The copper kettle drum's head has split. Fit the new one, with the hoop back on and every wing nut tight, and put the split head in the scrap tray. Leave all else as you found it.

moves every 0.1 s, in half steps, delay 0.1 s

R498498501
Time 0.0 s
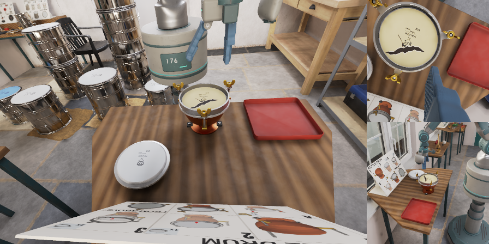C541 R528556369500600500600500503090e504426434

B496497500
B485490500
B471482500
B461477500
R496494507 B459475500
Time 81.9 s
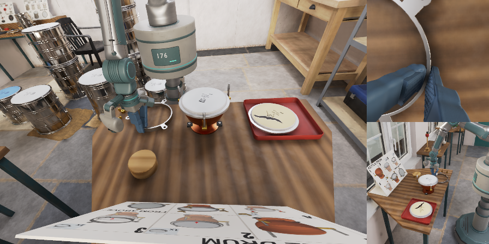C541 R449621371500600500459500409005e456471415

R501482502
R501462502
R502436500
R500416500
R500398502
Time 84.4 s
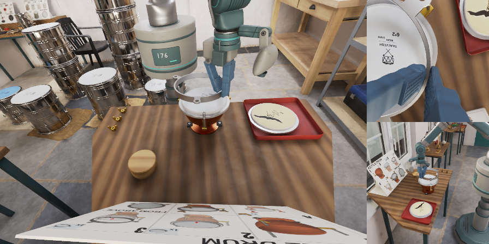C541 R529579362500600499581500441005e502453430

hold
hold
hold
R497494503503500503500
R497496503
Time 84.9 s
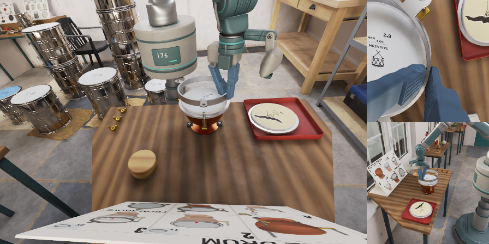C541 R531581362501600499583499444005e503454430

R499508504503498503500
R499520506503498505500
R499524506
R499520506
R499514506
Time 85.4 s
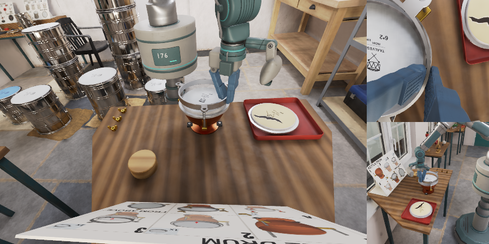C541 R531586363499600501584501445005e504457428

R497514505
R497516505
R499514506
R499506506
hold
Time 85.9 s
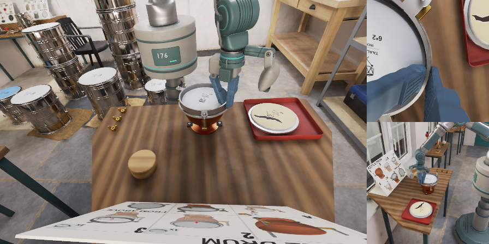C541 R531590362499600501584501445005e505460427

hold
R499502506500498500514
R499500506500498500513
R501498502500500500500
R504492501
R504470499
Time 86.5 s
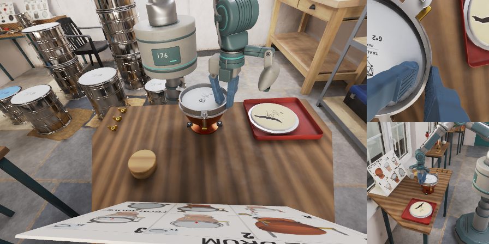C541 R531591363500600501584501445019e505460426

R498448501
R486430505500498500500
R468428511500494500500
R432448518500490500500
R396474527502484500500
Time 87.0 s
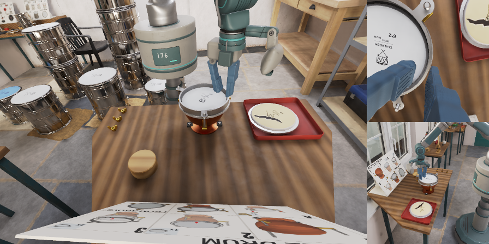C541 R529578363499600500585501447019e502452431

R374490532502480500500
R367492534500480500500
R366492538500480500500
R366492538502480500500
R367494536501480502500
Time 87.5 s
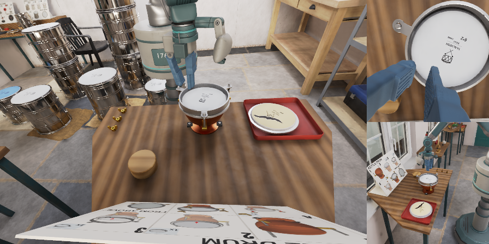C541 R498574371500600500593500462019e485440436

R369500535500480502505
R371518535500480502500
R376536532501482502514
R383558530501484502500
R391572530500484502509
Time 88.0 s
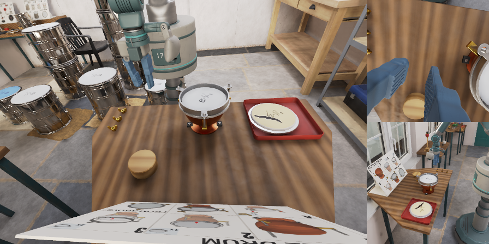C541 R463577380500600501598500480033e467437438

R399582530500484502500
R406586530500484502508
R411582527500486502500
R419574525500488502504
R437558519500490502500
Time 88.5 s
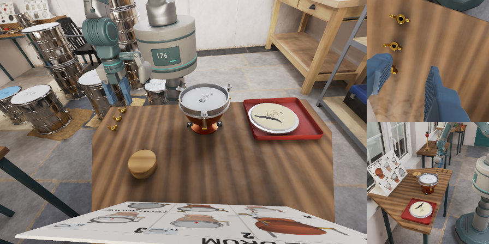C541 R437599388500600501600500495050e449449430

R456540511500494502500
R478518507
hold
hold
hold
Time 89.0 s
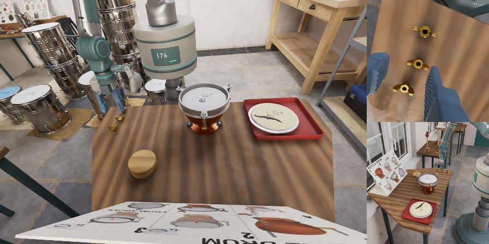C541 R426608391500600501600500499054e441457427

hold
R518502501
R537504501498500500500
R543502503
R536498505498502500500
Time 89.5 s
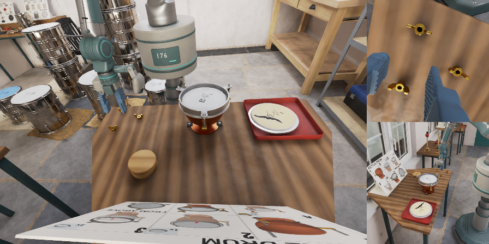C541 R430609390500600500600500499054e443457426

R522496503
R509496504
hold
hold
R516498500500504500500
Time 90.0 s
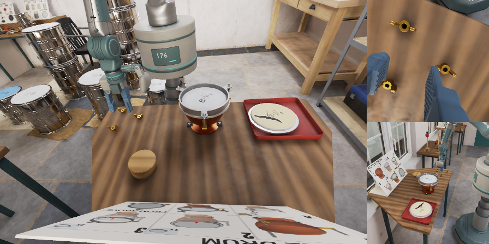C541 R435609391500600500600500498054e446456426

R535500501502508500500
R551500501502512500500
R559498503500514500500
R553496503498512500500
R539498502498508500500
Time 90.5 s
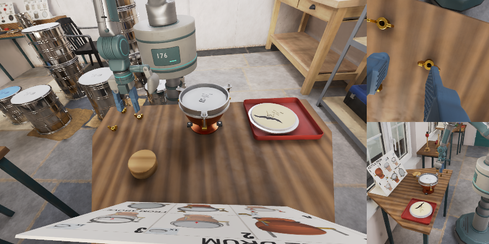C541 R444609391499600501600501490054e452456424

R520498501500504498500
R508498502
hold
hold
hold
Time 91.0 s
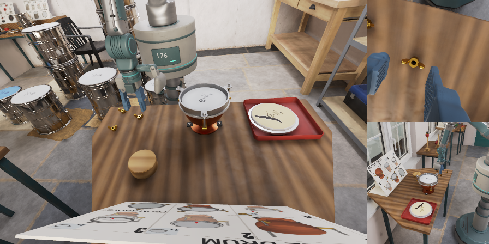C541 R450609391500600500599500487054e456455424

R500522502
R500546502498500500496
R498556501
R496546501
R497526503500500502500
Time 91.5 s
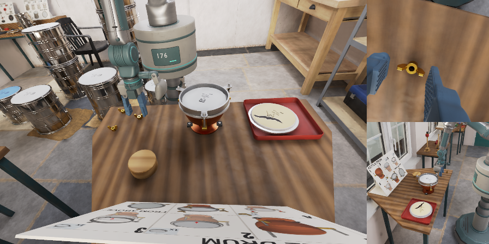C541 R449617391501600500599499487050e454462420

R501508504
hold
hold
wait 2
R498498500500500500496
R494500499500500500483
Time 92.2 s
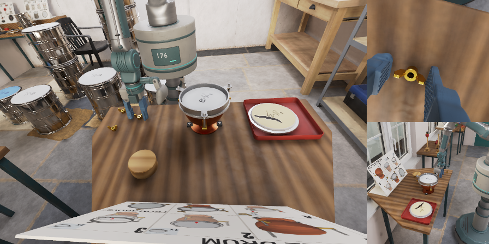C541 R449621391500600500599500487050e454465418

hold
R498498501
hold
R500494502
R501474502500500500493
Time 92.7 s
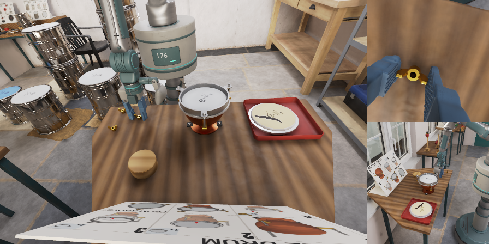C541 R448621391500600500599500487039e453465419

R502448500500500500504
R512420495500496500500
R522402487500490500500
R536388478500482500500
R550384474500474500500
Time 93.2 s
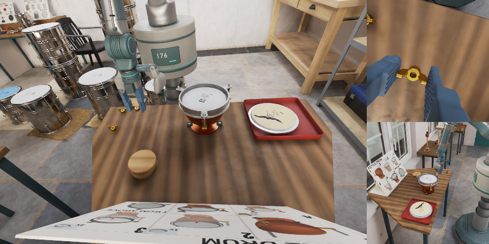C541 R450606389500600499599500490039e456453425

R562388466502468500500
R572396459502464499500
R585416449502458499500
R599438443500450498500
R611468437500444500500
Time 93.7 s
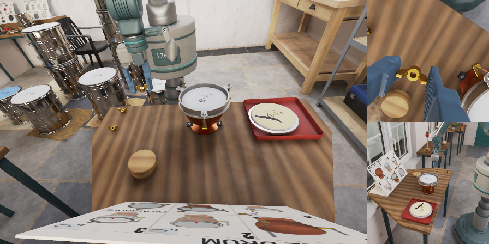C541 R467578379500600500598500520039e469438437

R614490434500442500500
R616500434500442498500
R614500434499442498500
R606500438499444498500
R594502446499450498500
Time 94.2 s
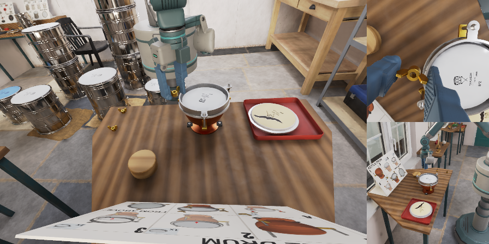C541 R497575361499600501574500567039e485446431

R570512460499464498500
R543520476498478500500
R517514490498490500500
R503502497
hold
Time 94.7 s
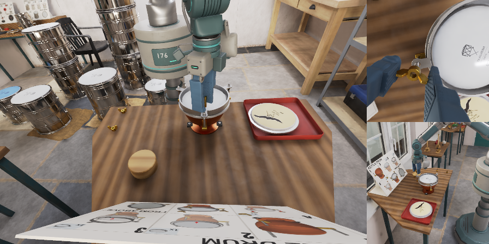C541 R514578352499600501551500586039e494456425

R498498501
hold
hold
R495496503
hold
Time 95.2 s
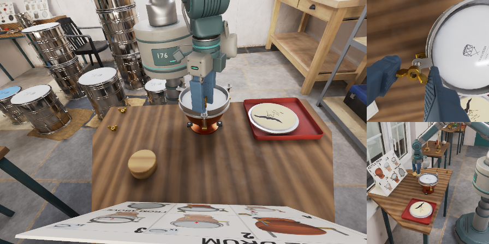C541 R513578351500600500551500586039e494456425

hold
R498498501
hold
hold
R499514504
R501530504499500498500
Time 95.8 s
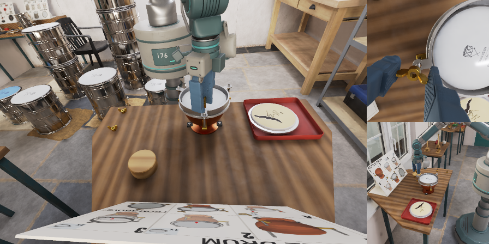C541 R513578351500600500551500586039e493456425

R501534502
R502524500500506500500
R504510499500540500500
R508502494500576500500
R507498489500594498500
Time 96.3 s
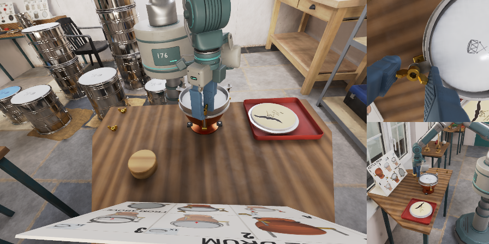C541 R514585351500600500567500574039e494460423

R505498487499596498500
R502498486498598500500
R500498485498598500500
R496498484498598500500
R494498484498598500500
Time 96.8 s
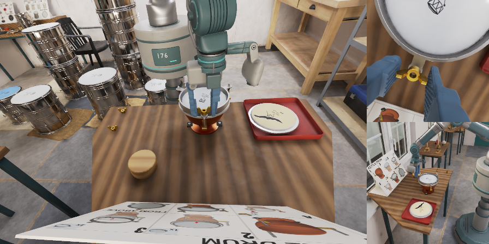C541 R516585347500600500600500494039e495463421

R489496485498596500500
R487496486498596500500
R484496490498598500500
R484496492498590500500
R489496495498556500500
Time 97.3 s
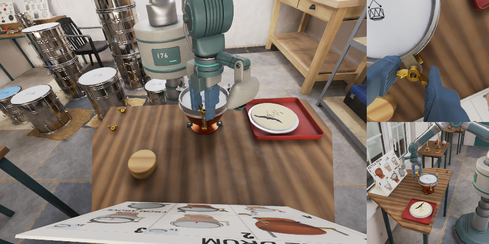C541 R514585343500600500557500418039e494466420

R492496498498522500500
R496496501
hold
R498496501500498500526
hold
hold
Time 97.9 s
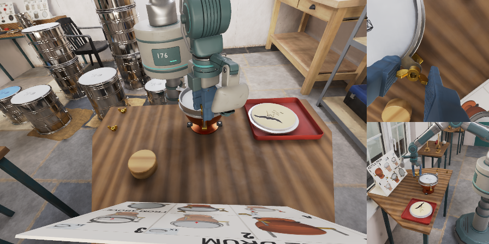C541 R513585343500600500542500409039e493466419

hold
hold
R497498503
R500498502
R508494500
R520490501
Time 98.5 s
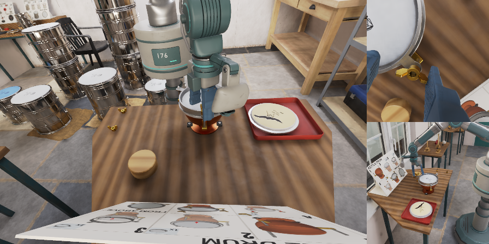C541 R513585343500600500543500410065e493466419

R528490513
R523494524
R494496517
R463496501
R446496486
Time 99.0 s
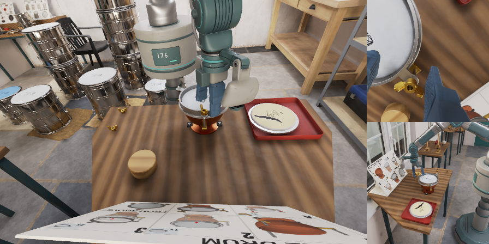C541 R517584346500600500543500410065e496464421

R444498486
R449498499
R458498520
R471496540
R485498550
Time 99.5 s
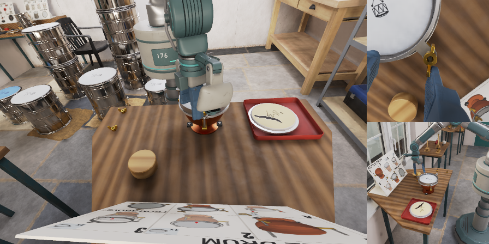C541 R505584345501600500543500410065e489462420

R511498546
R536496536
R551498527
R552498522
R548496500
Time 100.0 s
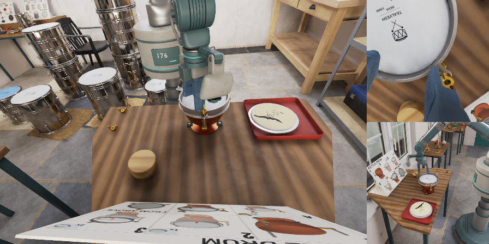C541 R509584354500600500543500410065e492456424

R539496477
R521496460
R501498455
R477496459
R456496468
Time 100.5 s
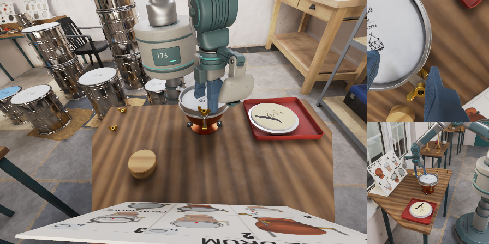C541 R517584348500600501543501410065e496463422

R446498478
R441498487
R451498512
R464496534
R486496548
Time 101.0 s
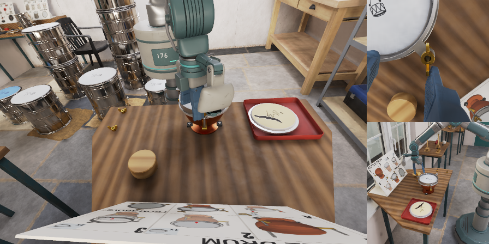C541 R505584344501600500543500410065e489463420

R504498549
R527498542
R544498532
R552498523
R551498511
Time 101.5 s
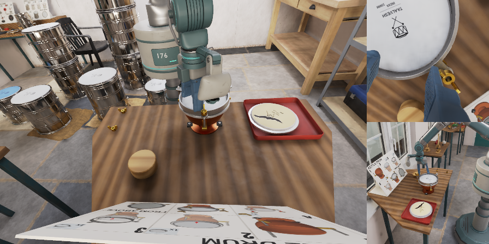C541 R508584354501600500543500410065e491457424

R545498487
R530498464
R503498455
R480498456
R462498463
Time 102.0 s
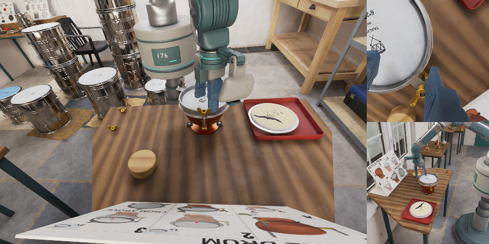C541 R517584349500600501543501410065e496462422

R451498473
R442496485
R446496501
R459496525
R474498545
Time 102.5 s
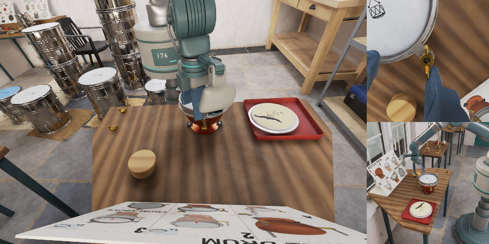C541 R505585343501600500543500410065e489464419

R498498549
R522498545
R541498535
R548498529
R551498511
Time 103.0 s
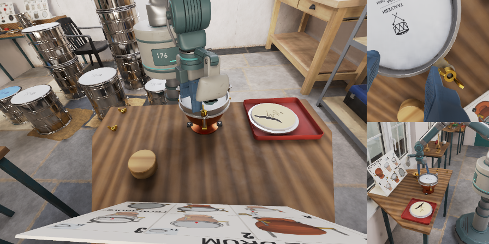C541 R507585354501600500543500409065e490457424

R549498494
R536498472
R519498459
R490498456
R469496461
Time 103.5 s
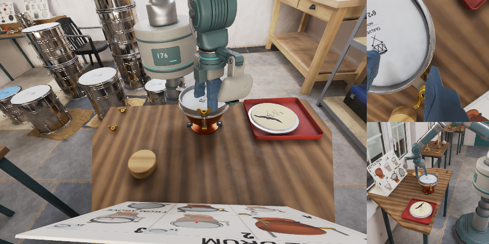C541 R517585350500600500543500409065e496462422

R452496469
R445496480
R447498499
R456498520
R469496540
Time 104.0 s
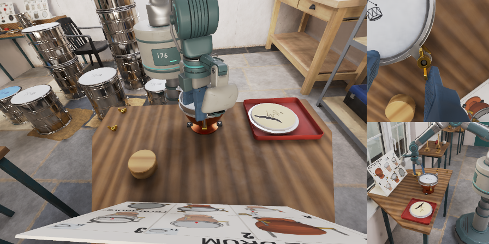C541 R507585343501600500543500410065e490464419

R485496550
R510496548
R536498538
R550500529
R553500520
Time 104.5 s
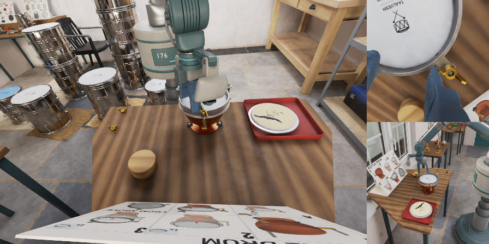C541 R506585353501600500543499409065e490457424

R548498498
R539496475
R521498460
R501498455
R481498460
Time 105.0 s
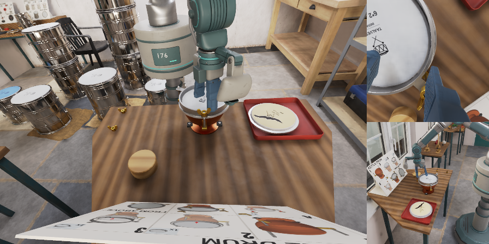C541 R517585351500600500543500410065e496461423

R467498467
R462498478
R467496485
R483496496
R494498500
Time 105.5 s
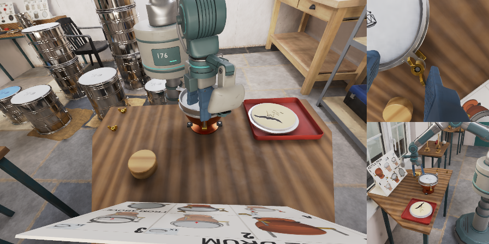C541 R510585343501600500543500410065e492466419

hold
hold
R500472502
R494448507498498501500
R468444527498488501500
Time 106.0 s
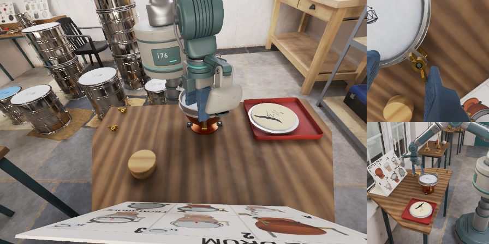C541 R510584342500600500543500410065e492465419

R438458548500478500500
R411472566500468498500
R398484577502460500500
R392492584502458500500
R392496584502458500500
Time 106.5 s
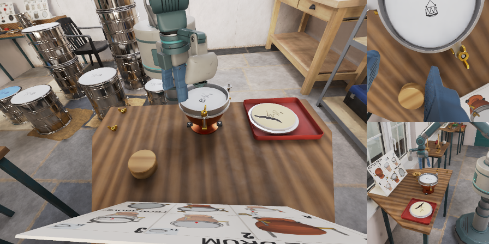C541 R493574355500600499562499422065e482448429

R390500583502458500500
R390506583501460502503
R393520580501460502500
R400538578501460502495
R406560571501464502500
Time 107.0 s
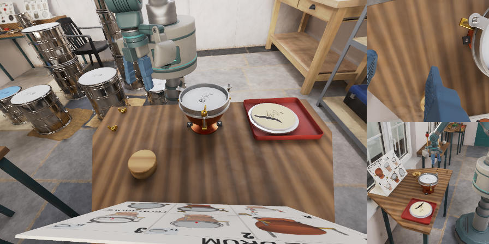C541 R464576377501600499587499451068e467437438

R410574568500466502489
R413584565500468502500
R416584563501468502500
R423580559501470502500
R431572553500474502497
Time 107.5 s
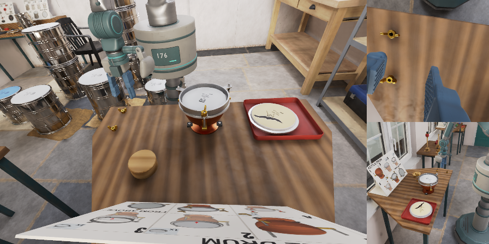C541 R440596395501600499598499481057e450445433

R446556542500480502507
R462538529500486502500
R482518514
R497506505500498500500
hold
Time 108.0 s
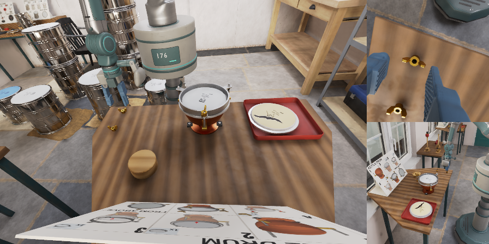C541 R427610404500600499600500498054e438454430

hold
hold
R501496502
hold
hold
hold
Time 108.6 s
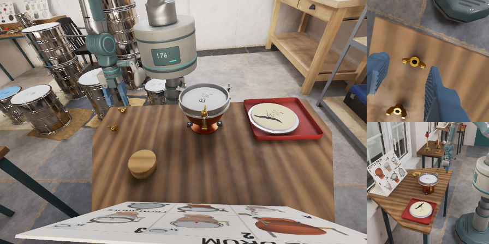C541 R427610404501600499600499498054e438454430

hold
hold
R504498501
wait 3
R503520505
R502542507501500502496
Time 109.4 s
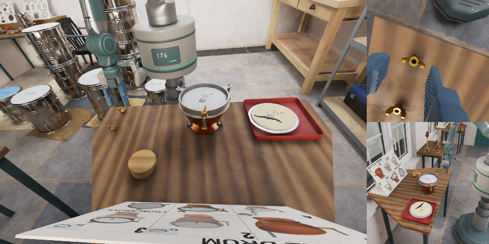C541 R427610404501600499600499498054e438454430

R499554504
R498548501500502500500
R500528502
R501506502
hold
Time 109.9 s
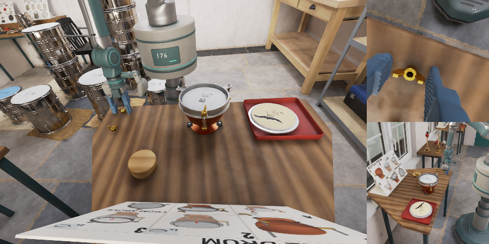C541 R427621405500600500600500497050e436464425

hold
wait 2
R496498501500500500496
R492500500500500500483
R494500500
hold
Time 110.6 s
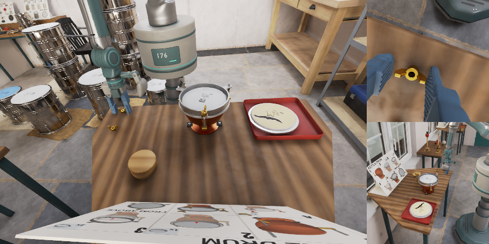C541 R426621405500600500600500497041e435464425

hold
R501496502
R501476502500498502494
R506450501
R523424500500492500500
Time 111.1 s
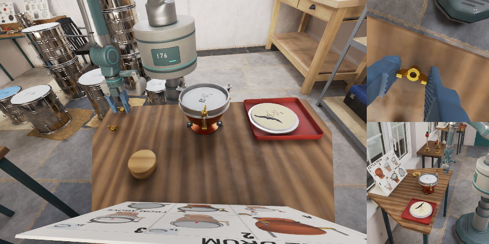C541 R426618405500600500600500498039e435462426

R545410495500482500500
R573406490500470500500
R595412485502462500500
R603416483502458499500
R605418483502458499500
